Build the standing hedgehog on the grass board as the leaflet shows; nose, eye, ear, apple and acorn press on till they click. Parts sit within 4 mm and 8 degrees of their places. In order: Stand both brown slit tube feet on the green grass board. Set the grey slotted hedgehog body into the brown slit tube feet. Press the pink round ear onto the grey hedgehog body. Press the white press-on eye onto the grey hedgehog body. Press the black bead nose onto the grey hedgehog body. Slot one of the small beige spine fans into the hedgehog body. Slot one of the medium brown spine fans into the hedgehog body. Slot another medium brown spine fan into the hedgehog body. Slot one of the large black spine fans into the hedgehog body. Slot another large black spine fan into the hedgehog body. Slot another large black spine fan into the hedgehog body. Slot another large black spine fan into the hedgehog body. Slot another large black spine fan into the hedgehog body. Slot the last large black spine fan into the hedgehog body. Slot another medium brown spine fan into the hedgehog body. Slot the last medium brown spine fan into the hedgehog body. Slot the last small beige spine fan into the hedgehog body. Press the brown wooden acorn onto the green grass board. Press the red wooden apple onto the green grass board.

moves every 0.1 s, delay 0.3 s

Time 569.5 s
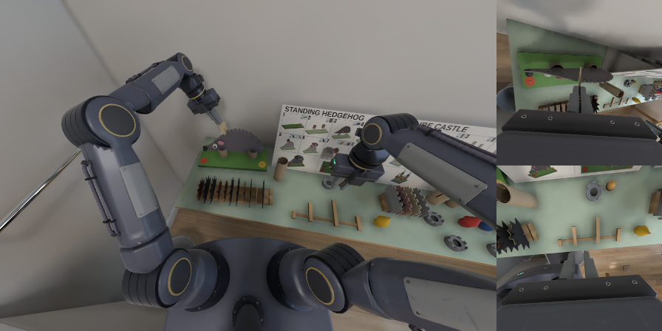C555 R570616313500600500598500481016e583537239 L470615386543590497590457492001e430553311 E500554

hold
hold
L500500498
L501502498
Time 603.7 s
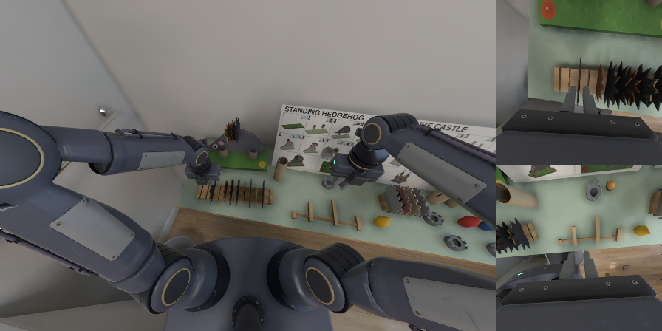C555 R570616313500600500598500481016e583537239 L461646333501599514600500492013e430533278 E500554

hold
hold
L500492499
L500480498
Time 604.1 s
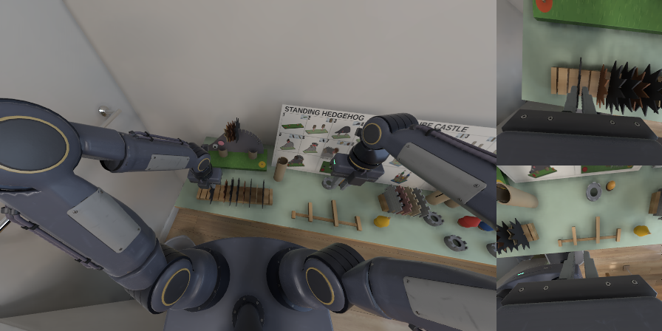C555 R570616313499600500598500481016e583537239 L461652333501599514600500492003e432534282 E500554

L500466499
L500456500
L502453504
L505451509
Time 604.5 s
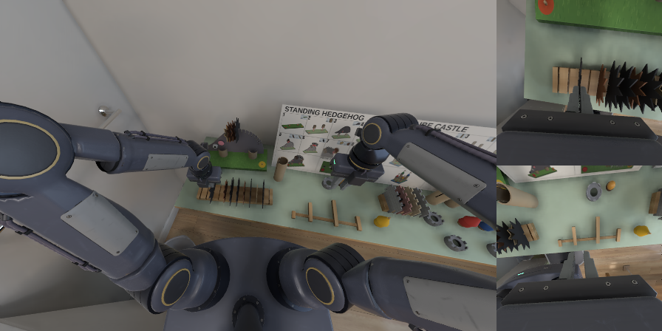C555 R570616313499600500598500481016e583537239 L461648332501599514600500492001e430533279 E500554

L510452515
L514451522500500501500
L517450527
L520450529
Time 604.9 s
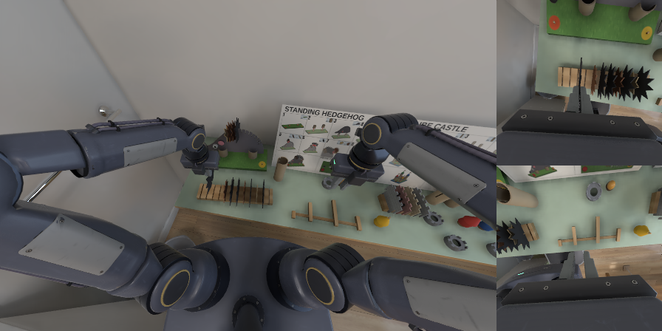C555 R570616313500600500598500481016e583536239 L462627335501599514600500492001e426532268 E500554

L520452532
L520455534
L521462536501501501500
L523469538
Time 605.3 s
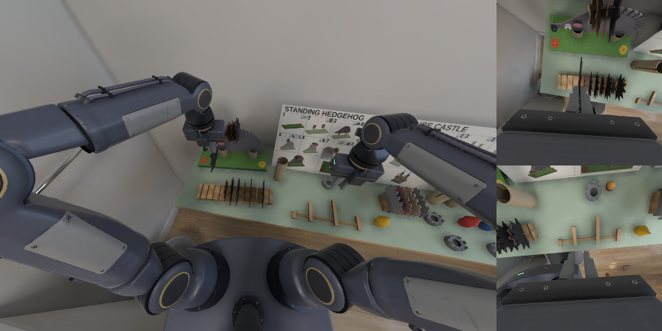C555 R570616313500600500598500481016e583537239 L470606346501599514600500492001e429532272 E500554

L521480534
L516490526
L512497519
L509499514
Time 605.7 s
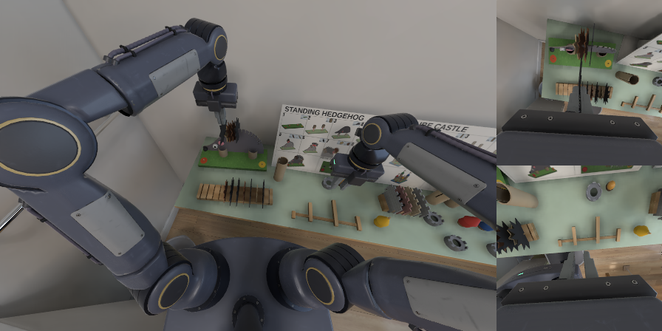C555 R570616313500600500598500481016e583537239 L479588361500599514600501492001e439534286 E500554

L511502519
L517506530
L518520531
L513535522
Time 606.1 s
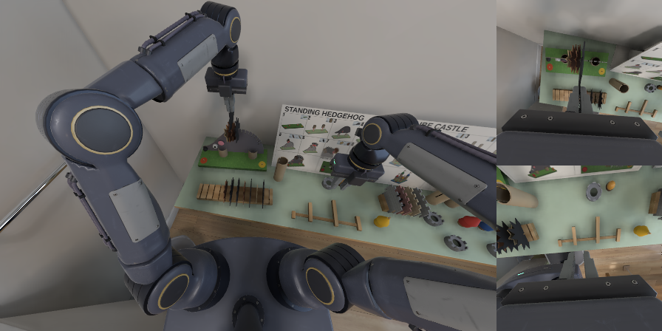C555 R570616313500600500598500481016e583537239 L485586370500599514600501492001e446538295 E500554

L507537512501500501500
L502528503
L500517499
hold
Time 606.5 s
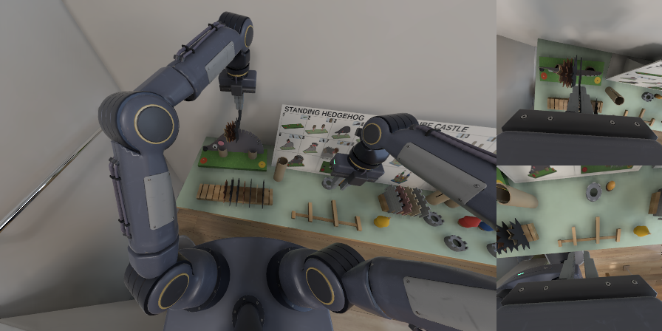C555 R569616313499600500598500481016e583537239 L492595382499599514600502491001e454545305 E500554

L499501499
hold
hold
L499502499
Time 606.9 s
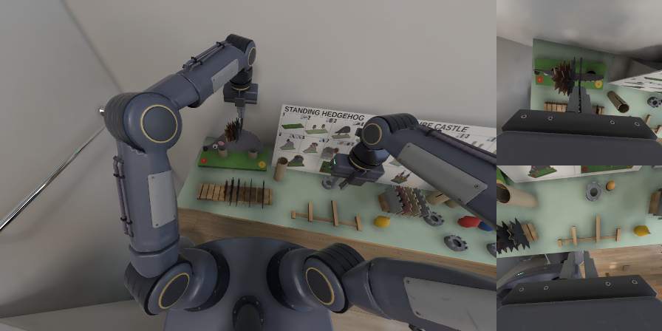C555 R570616313499600500598500481016e583537239 L492603383499599514600503491001e455546307 E500554

L499507500
L499510500
L499510500
L499507500
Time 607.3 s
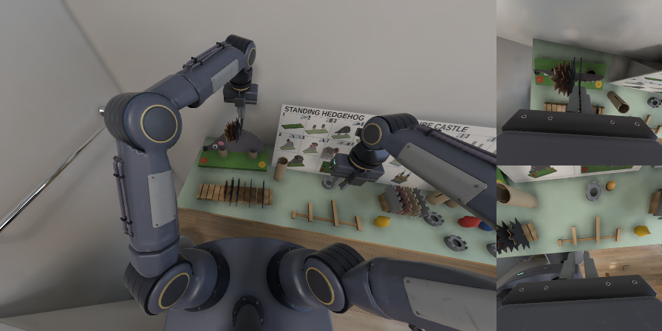C555 R570616313499600500598500481016e583537239 L492604384499599514600503491001e455546307 E500554

hold
hold
hold
hold
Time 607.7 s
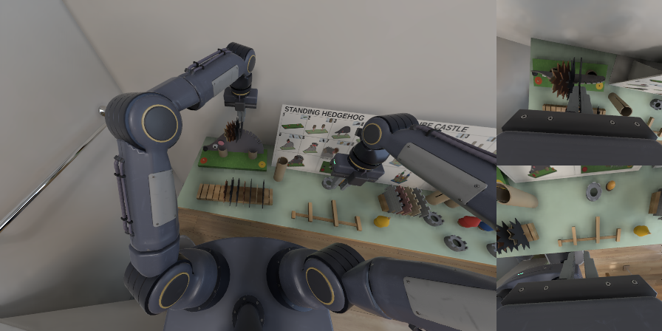C555 R570616313499600500598500481016e583537239 L492608384499599514600503491001e454547307 E500554

hold
hold
L498499499
hold
L499499498
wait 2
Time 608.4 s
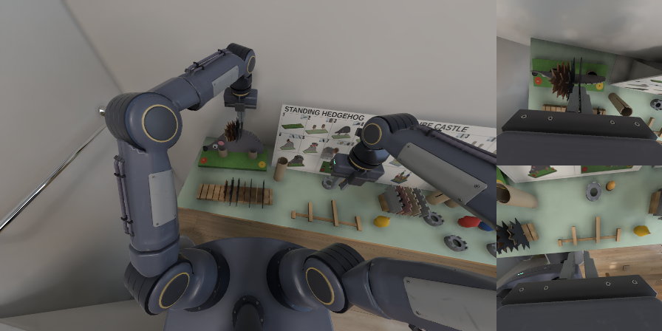C555 R570616313499600500598500481016e583537239 L492608384499599514600503491001e454547307 E500554

hold
L499500499
L499502499
L499504499
L499505500
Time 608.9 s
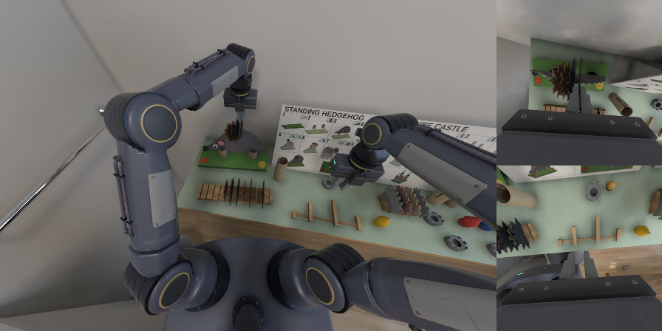C555 R570616313499600500598500481016e583537239 L492608384499599514600503491001e454547307 E500554

L499505500
L499505499
L499505499
L499505499
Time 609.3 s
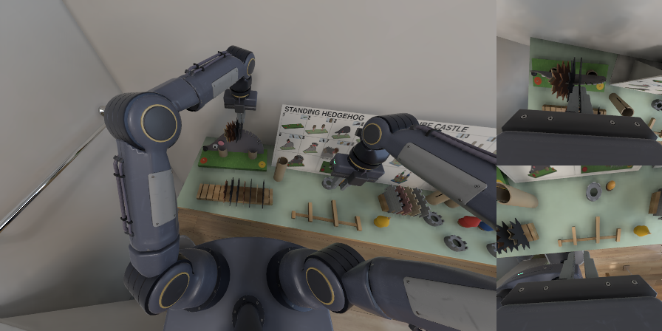C555 R570616313499600500598500481016e583537239 L492610384499599514600503491001e454547307 E500554

L499504499
L499504499
L499505499
L499505499
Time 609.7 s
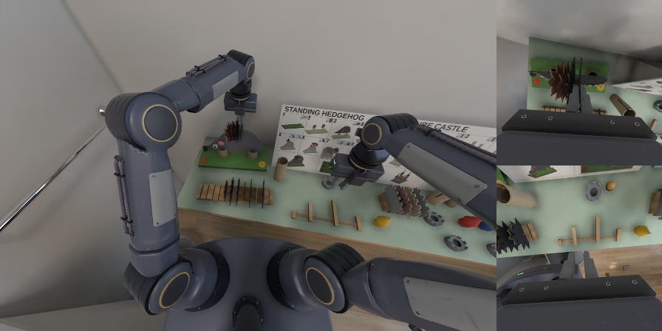C555 R570616313499600500598500481016e583537239 L492613384499599514600503491001e454547308 E500554

L499503499
hold
hold
hold
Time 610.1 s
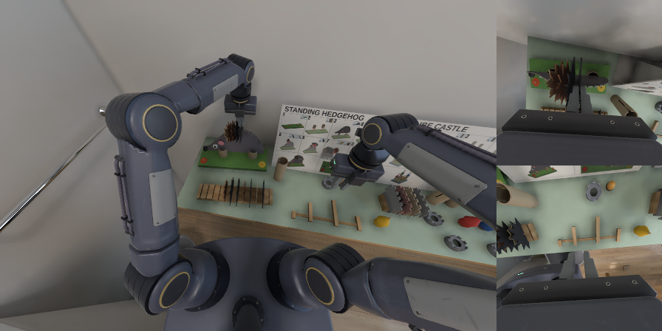C555 R570616313499600500598500481016e583537239 L492615384499599514600503492001e454547308 E500554

L499501499500500500515
L499501499500500500507
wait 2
L500492498
L500479495
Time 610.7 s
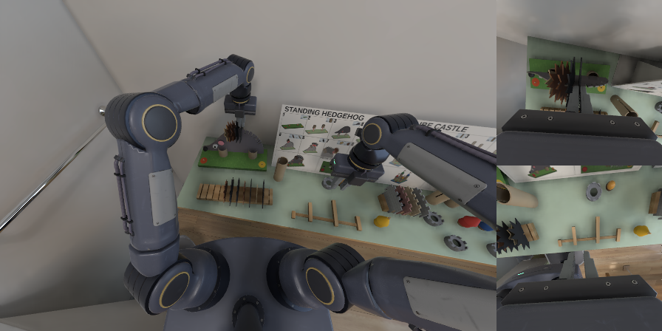C555 R570616313499600500598500481016e583537239 L492615384499599515600503492006e454547308 E500554

L500475493
L500480492
L499488489
L498494482
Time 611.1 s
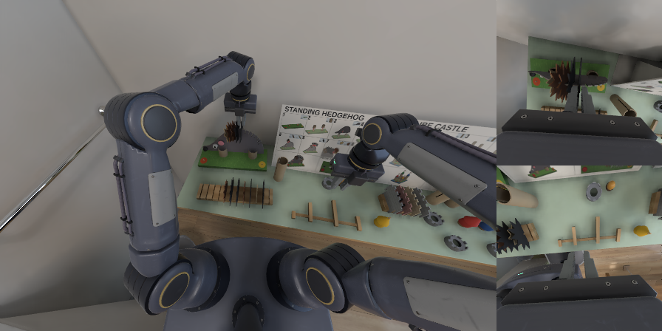C555 R570616313499600500598500481016e583537239 L492611383499599515600503492007e454546307 E500554

L497498476500500499500
L496499472
L496499472500500500506
L498499479
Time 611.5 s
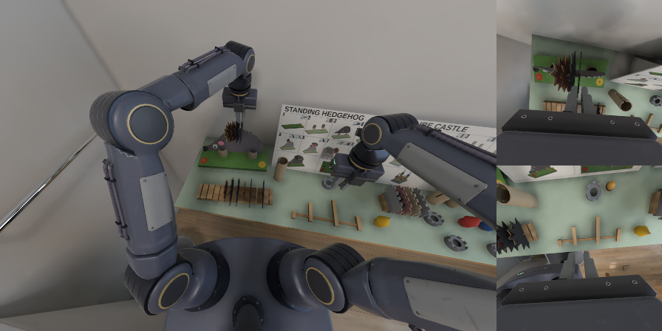C555 R570616313499600500598500481016e583537239 L492606378499599515600503491007e452543303 E500554

L498503479
L497508471499499499500
L497517460
L497529452
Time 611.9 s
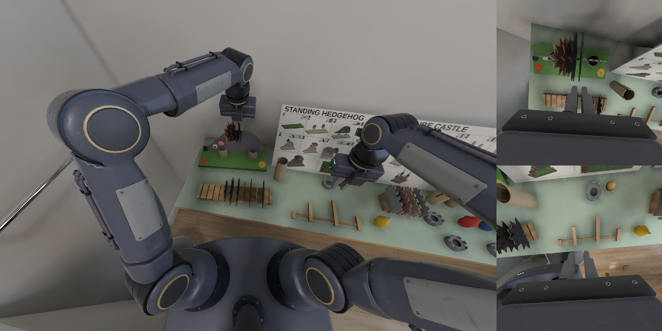C555 R570616313499600500598501481016e583537239 L491606368499599515600502491008e448538295 E500554

L496538452
L495544454500500499500
L495545459
L495545463499500499500
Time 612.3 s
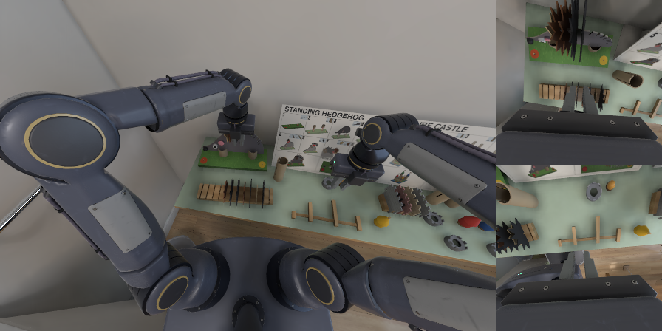C555 R570616313499600500598501481016e583537239 L490614352500599514600501492013e442534286 E500554

L496540471
L497532484
L499519494
hold
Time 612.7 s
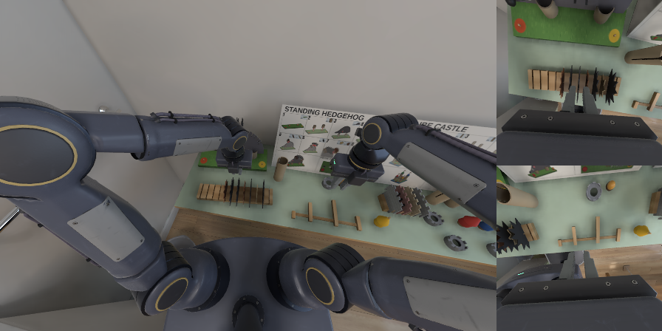C555 R570616313499600500598500481016e583536239 L488633334501599514600500492013e440532281 E500554

hold
hold
L501509500
L502518501
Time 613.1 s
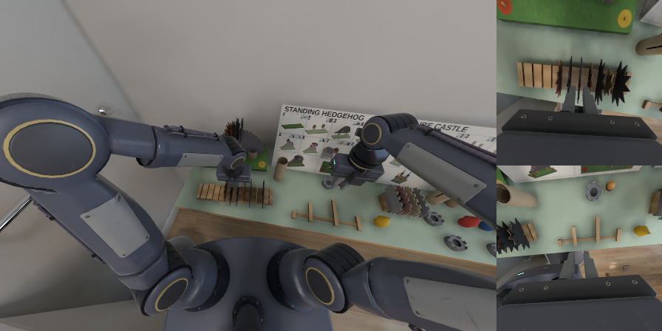C555 R570616313499600500598500481016e583537239 L488643330501599514600500492013e442533283 E500554

L502520502
L500516502500501500487
L499510500
hold
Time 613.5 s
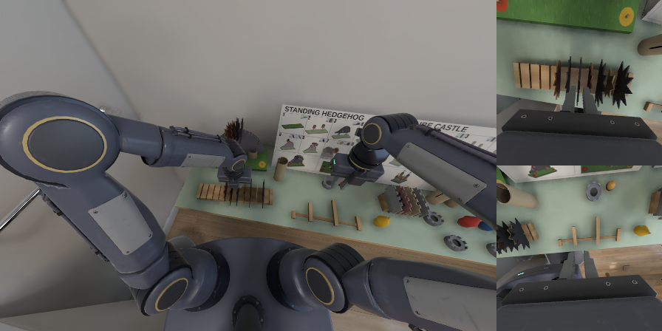C555 R570616313499600500598500481016e583537239 L488647330501599514600500492013e445534286 E500554

L500499499
L500496499
L499485500
L499472500
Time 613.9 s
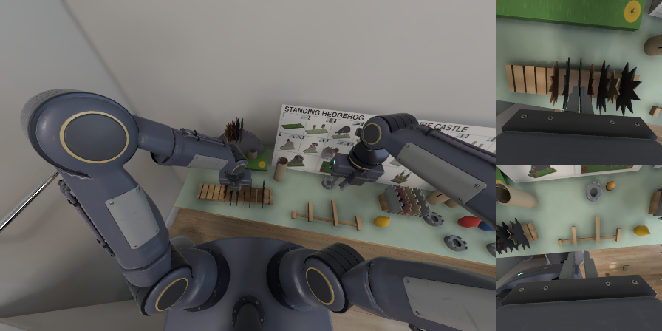C555 R570616313499600500598500481016e583537239 L488652331501599513600500492002e448535289 E500554

L499460499
L500453500
L502448506500500501500
L503445513500500502500
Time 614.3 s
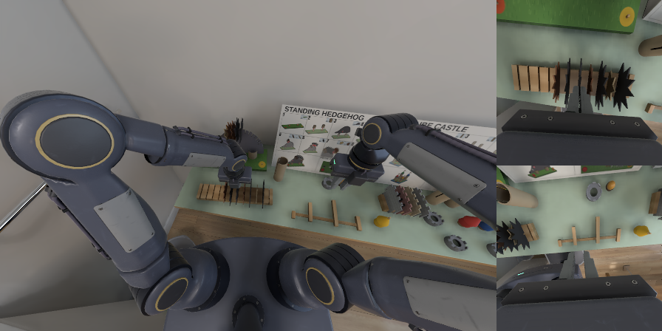C555 R570616313499600500598500481016e583536239 L488645331501599514600500492002e444534286 E500554

L505445521501500503500
L506445528501499503500
L508448534501499504500
L508457538500500504500
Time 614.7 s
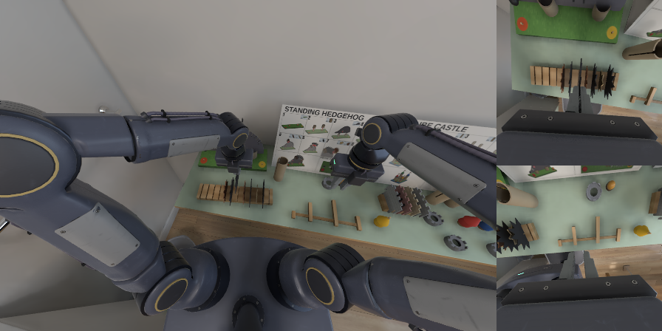C555 R570616313499600500598500481016e583536239 L489623334500599514600501491002e438532277 E500554

L507473535500500503500
L505487530501500503500
L503496522
L503499519501500501500
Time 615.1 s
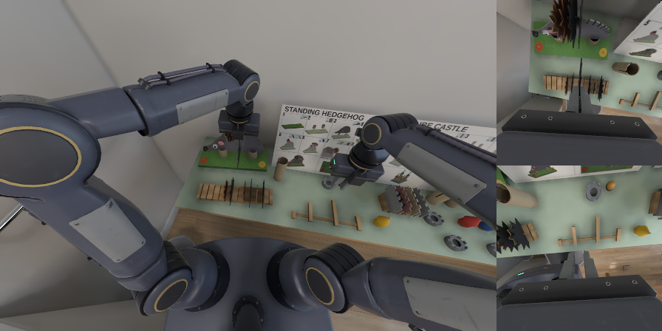C555 R570616313500600500598500481016e583537239 L492601348495599514599506492002e443533282 E500554

L505500527501500502500
L509500540
L511502550501500503500
L509505551501500503500
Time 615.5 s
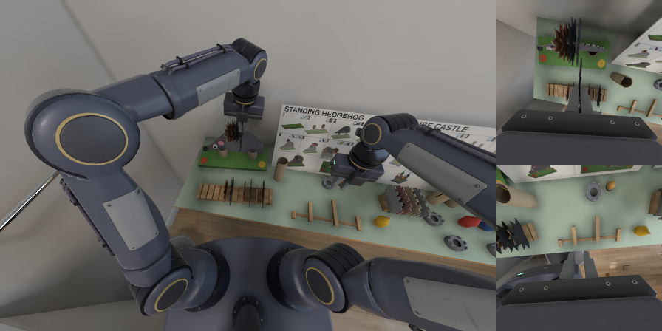C555 R570616313500600500598500481016e583537239 L494598359492599515599509492002e449536290 E500554

L505511536501500502500
L500516516
L498510504
L499504500
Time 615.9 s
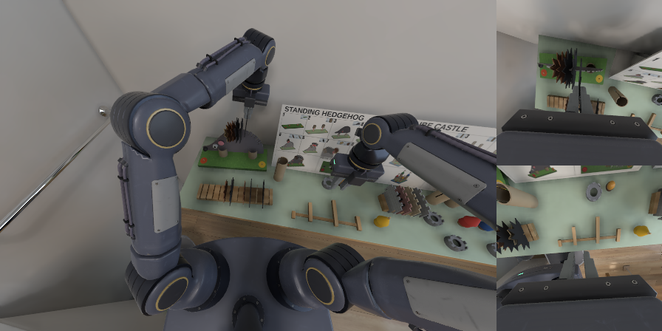C555 R569616313500600500598500481016e583537239 L499599379488598515599513492002e462546305 E500554

hold
hold
L498505499
L497511498
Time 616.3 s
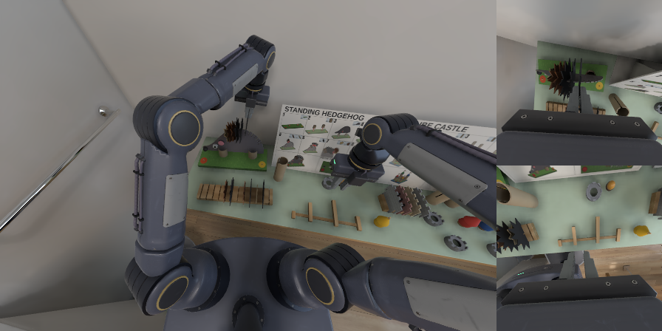C555 R570616313499600500598500481016e583537239 L499604384488598516599514492002e464549309 E500554

L496512498
L497510499
L498506500
hold
